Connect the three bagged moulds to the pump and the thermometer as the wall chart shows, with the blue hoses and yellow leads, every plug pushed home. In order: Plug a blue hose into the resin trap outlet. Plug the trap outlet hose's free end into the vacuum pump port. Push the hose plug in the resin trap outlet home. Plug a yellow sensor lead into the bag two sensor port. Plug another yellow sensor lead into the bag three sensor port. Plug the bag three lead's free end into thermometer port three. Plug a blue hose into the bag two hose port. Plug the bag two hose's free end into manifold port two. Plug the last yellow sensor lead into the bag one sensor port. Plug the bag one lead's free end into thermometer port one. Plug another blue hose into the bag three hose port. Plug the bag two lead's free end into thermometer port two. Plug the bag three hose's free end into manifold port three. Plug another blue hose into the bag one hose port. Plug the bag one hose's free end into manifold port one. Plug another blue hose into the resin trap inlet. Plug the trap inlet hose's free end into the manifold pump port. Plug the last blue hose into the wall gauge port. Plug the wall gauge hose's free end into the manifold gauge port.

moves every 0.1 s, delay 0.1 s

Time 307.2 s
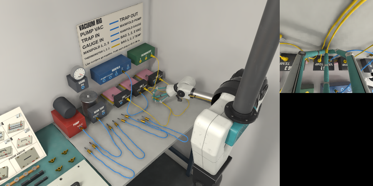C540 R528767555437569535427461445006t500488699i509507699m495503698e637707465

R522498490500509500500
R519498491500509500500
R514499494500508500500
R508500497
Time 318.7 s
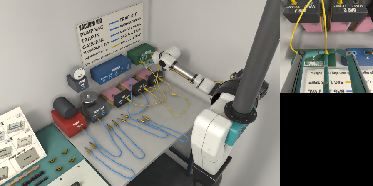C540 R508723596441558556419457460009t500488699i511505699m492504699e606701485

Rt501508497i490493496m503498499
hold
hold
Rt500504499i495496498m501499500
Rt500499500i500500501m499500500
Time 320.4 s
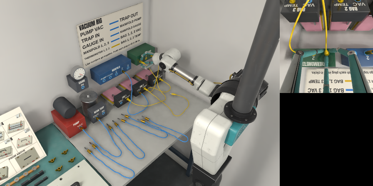C540 R508724596439554559421455459023t500482700i516509699m484509699e607703482

R502504495510499509500
R502503496508499507500
hold
hold
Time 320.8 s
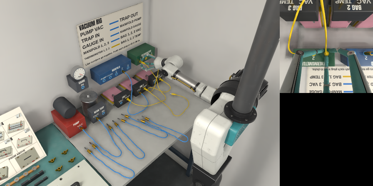C540 R508725595434541563425452453024t500482700i516509700m484509700e609708477

R500499498
hold
hold
hold
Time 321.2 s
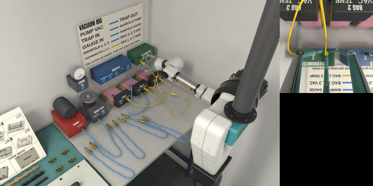C540 R508726595433539563426452452024t500482700i516509700m484509700e609708476

R501497498t500501500i499499500
R502496498t500505499i493496498m506496498
Rt500503500i497498500m502499500
Rt500505500i496498500m504498500
Rt500504501i497498501
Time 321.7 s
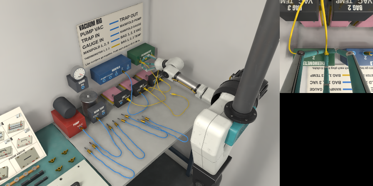C540 R509725595433539563426452452016t500485699i511507699m487507699e610708476

Rt500505500i496497500m504498500
Rt500506500i495497500m504498500
Rt500505498i494497497m505497498
Rt500511495i486492493m512493494
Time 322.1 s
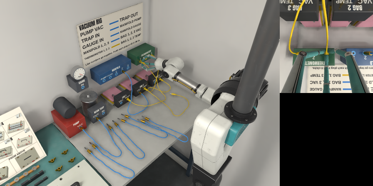C540 R509725595433539563426452452010t500490700i509506701m489507700e610708476

Rt500516493i479487490m520488491
Ri479487490m520488491
hold
hold
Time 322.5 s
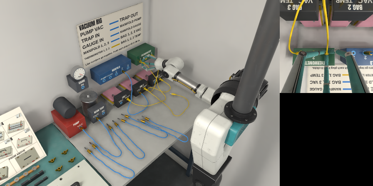C540 R509725595433539563426452452007t500491699i508505699m490506699e610708476

hold
R500497498
R499497497
hold
hold
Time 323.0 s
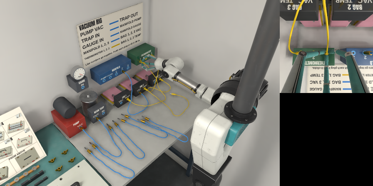C540 R509725595433539563426452452007t500491699i508505699m490506699e610708476

hold
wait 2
R500497498
hold
hold
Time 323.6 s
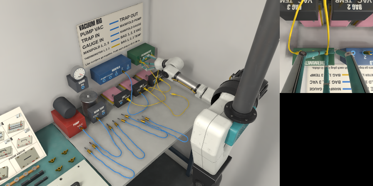C540 R508725595433539564426452452007t500491699i508505699m490506699e609708476

R499498499t500521491i473483485m528485486
R498498500t500522490i471482484m530484485
R497498501i470482484
R497498501
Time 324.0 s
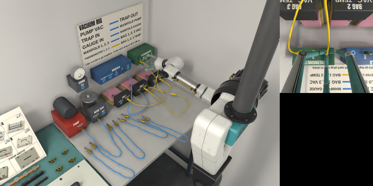C540 R508725595433539564426452452006t500492698i508505699m491506698e609708476

R496499502
R496499503
R495499503
R495499503t500521492i468485484m527482486
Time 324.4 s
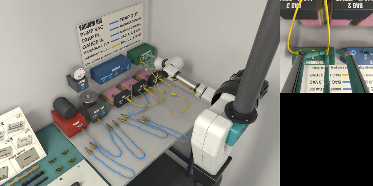C540 R508725595433539564426452452006t500492698i509504699m492507698e609708476

R495499503
R494499504i467487484m525481487
R493499504
R493499504
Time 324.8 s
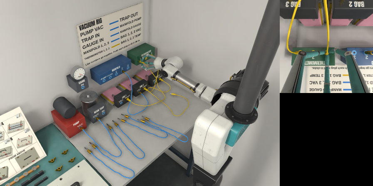C540 R508725596434539564426452452006t500492698i509503699m493507698e608708477

Ri466488484m524480487
hold
hold
Ri466488483
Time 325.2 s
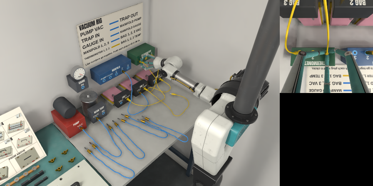C540 R507725597433539564426452452006t500492698i509503699m493507698e607707477

hold
Ri465489483m524479487
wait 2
R497498500
R499498499
R500498498i464490483m523478487
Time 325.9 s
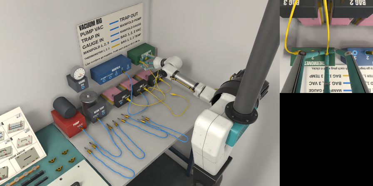C540 R507725597433539563426452452006t500491698i509503699m493507698e607707478

R501498497
R502498495
R502497495
R502497495i467487483m527481486
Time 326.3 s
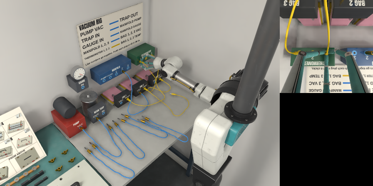C540 R507725596433539563426452452006t500491698i507506699m490505698e608708477

Rt501522491i472484484m530485485
Ri489480491m533487484
Rt500522490i494482494m528497489
Rt500522491
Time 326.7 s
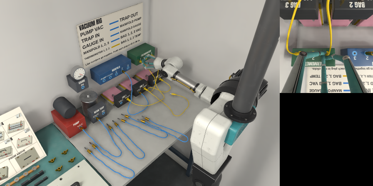C540 R508725596434539563426452452010t500495698i484506691m493491695e608708477

Rt500495502i518496508m502511504
R499496496501500501500m503511504
Ri517496507m505510503
Rt500497500i517503503m496508501
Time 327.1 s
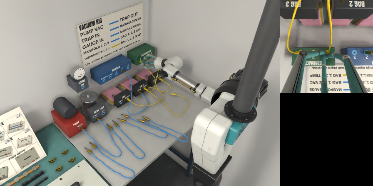C540 R508724596433539564426452452006t500490699i494505697m491495699e608708476

R499502499t500492499i518505501m491511500
Rt500490499i518504501m491510500
Rt500493500i511501500
Rt500499500i504499500m498502500
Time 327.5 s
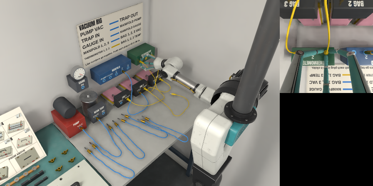C540 R507725596433539564426452452023t500481699i514511699m485508699e608708476

Rt500502500i500499500
hold
R500498498
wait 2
R504489494499499499500
R508480490499499498500
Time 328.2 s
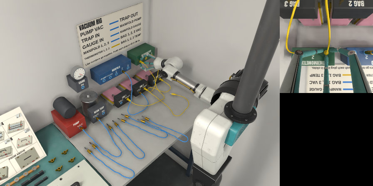C540 R507725596433539564426452452026t500481699i517510700m483509700e608708476

R515475483498498497500
R519478475497497496500e531493500
R524484465497497496500e538495494
R525491456497497496500e542499486
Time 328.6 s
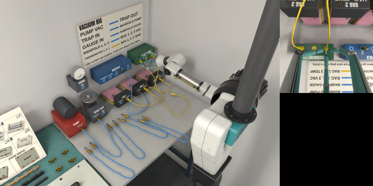C540 R511719592434542562426453452026t500481699i517510700m483509699e615706477

R526495449497497496500e545500481
R524497446497497496500e543499479
R521500446497496496500e540499478
R516504446497496496500
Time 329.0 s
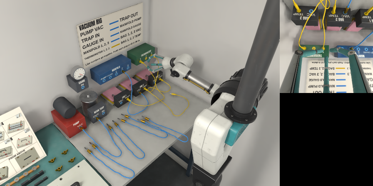C540 R520717577434547558425455451026t500481699i517510700m483509699e628707471

R511507445497496496500
R507510444496496496500
R503514443496497496500
R500518442496497496500
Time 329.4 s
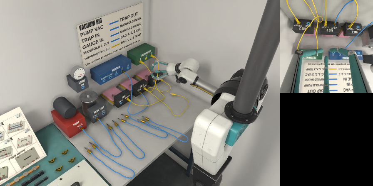C540 R524719559434552554425457450026t500481699i517510700m483509699e638708463

R496521442497496496500
R494523444497496495500
R492524447497496495500e504510475
R491525449496497495500
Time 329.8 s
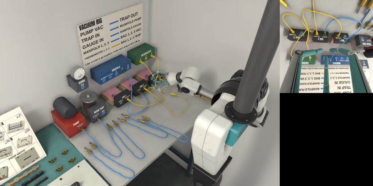C540 R524726540434557549425458448026t500481699i517510700m483509699e643710454

R490527451496496496500
R489529452496496496500
R487534452496496496500
R486537453496496495500
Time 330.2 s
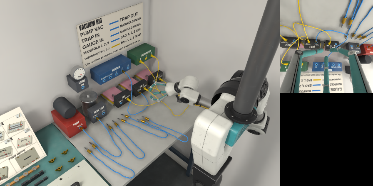C540 R521736524435562544425460447026t500481699i517510700m483509699e642714446

R486541458496496495500
R488542466497496495500e492509481
R492542477497497496500e494507487
R495538487497497496500e495504493
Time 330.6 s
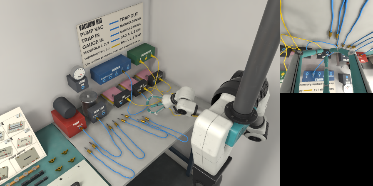C540 R517749510437568538425462446026t500481699i517510700m483509699e640718439

R497532494e498501500
R499524498498498498500e499499502
R499515498499499499500e501499502
Re501499502
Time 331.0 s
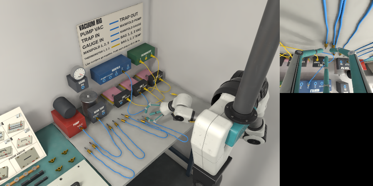C540 R516761506439571535425463445026t500481699i517510700m483509699e638719437

hold
R500499499
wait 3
R500499499
hold
R500500500
hold
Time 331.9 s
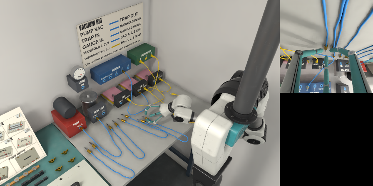C540 R516763506439571534426463445026t500481699i517510700m483509699e638719437

hold
hold
R499500499
R498502500
R497505501500501500500
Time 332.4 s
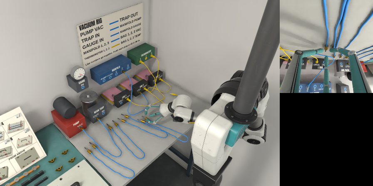C540 R516764507439571534426463445026t500481699i517510700m483509699e638719437

R497508501t500502500i498499500m501500500
R497510501t500503499i495497498m505497498
R498510500t500501500i498499500m502499500
R499508500t500501500i497499499m503498499
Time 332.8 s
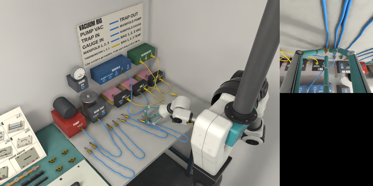C540 R514767507439571535425463445020t500483699i514508698m486508698e636720437

R499506500t500505499i493496498m506496498
Rt500500501i499499500m501500500
R500501499i504502502m496502502
Rm495503502
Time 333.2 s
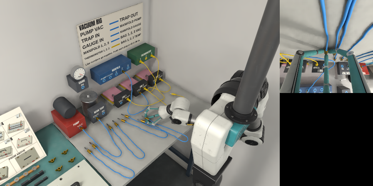C540 R514769508439571535425463445015t500484699i512508698m489506698e635720436

Ri502500501m503498501
R500501499
hold
Rt500503499i496497498m503498498
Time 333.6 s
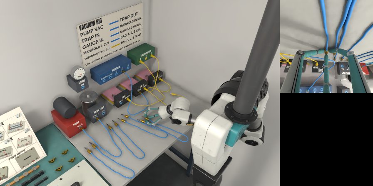C540 R514768508439571535425463445016t500484699i514508700m490506700e635720436

Rt500507498i490494497m508496497
Rt500507498m507496497
hold
hold
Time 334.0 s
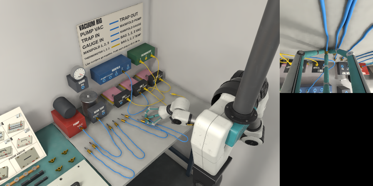C540 R514769508439571535425463445011t500487699i510508699m491505699e635720436

hold
R500493498
R501487498
R501481499500501500500t500504499i495495498m505498498
R503479501t500502500i498497499m500500501
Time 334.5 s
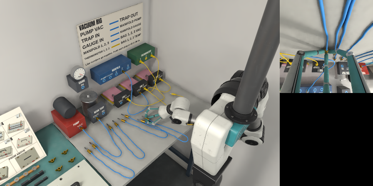C540 R514768508439571535425463445006t500488698i508507698m495503697e636720436

R507479505500502500500t500500501m500501501
R512480511t500501500i499499500
R519482517501502499500t500501502i501501502m497502502e514490511
R524483523501502499500t500501500i498499500m502499500e518487513
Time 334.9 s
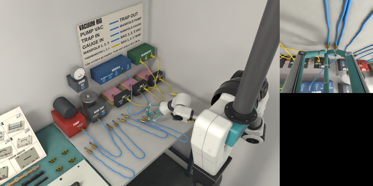C540 R516761509440571536424463447003t500490698i507504698m495503698e637719438

R528485527t500499501i501501501m497502501e521485514
R530486530501502500500t500499500e523482516
R531490531e523481516
R530492531501502500500e522481516
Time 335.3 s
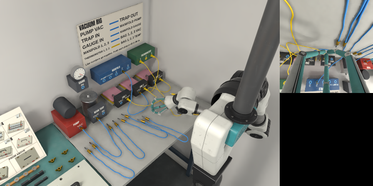C540 R525756518441572537423464448005t500490699i507505699m493504699e643714443

R528494530501502499500e519482514
R526496529501503499500
R525498528
R524499529500503500500
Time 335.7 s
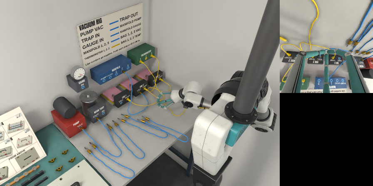C540 R534755529442571539422464449006t500490699i508505699m492505699e650709447

R524499531
R523498532501502500500
R522498533501502499500
R521499533501502499500e505489515
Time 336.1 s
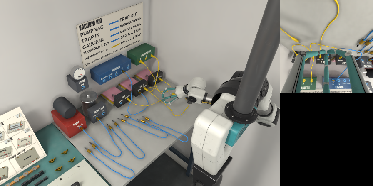C540 R542755539443571541420464451006t500490699i508505699m492505699e653704452

R519499534501503499500e502490515
R517501532e500491515
R513500532501503500500
R509501531
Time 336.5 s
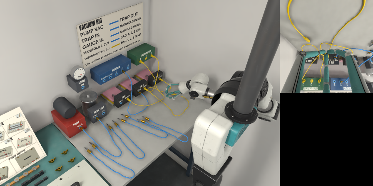C540 R549755551445572543419466453006t500490699i508505699m492505699e654700457

R505502530501502499500
R502504530501502499500
R498508531501503499500
R495511532
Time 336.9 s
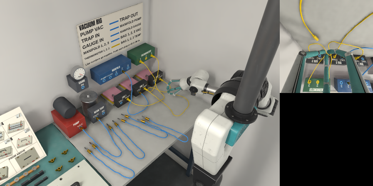C540 R551756561446571545418466454006t500490699i508505699m492505699e652699462

R491513533501502500500
R487512532501502500500
R482509530
R479506527
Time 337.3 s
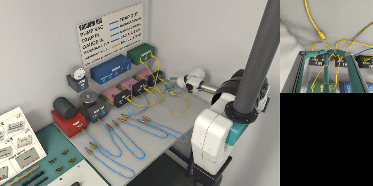C540 R549761573447571546417467456006t500490699i508505699m492505699e644700469

R478502523
R479501519
R482499514
R486498509
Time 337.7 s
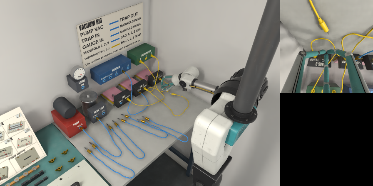C540 R542763582448571547416467457006t500490699i508505699m492505699e634701475

R491498505
hold
hold
hold
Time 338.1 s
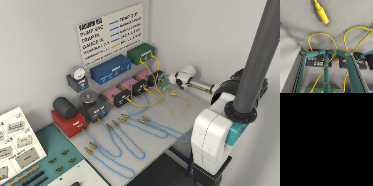C540 R538763585448571547416467457006t500490699i508505699m492505699e629701477

hold
R507494492i501500500e507501496
R514490485t500498500i503501500m498501500e518499491
R522486475
R525483468t500497500i502501500m498501500
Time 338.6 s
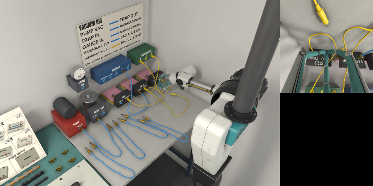C540 R540762583448571547416467457008t500490699i509505699m491505700e632702475

R524480461500499500500t500496500i503502500m497502500
R520478455500498500500t500497500
R512477448499497500500t500495500i505503500m495503500
R504479443499497500500t500498500i503502500m497502500
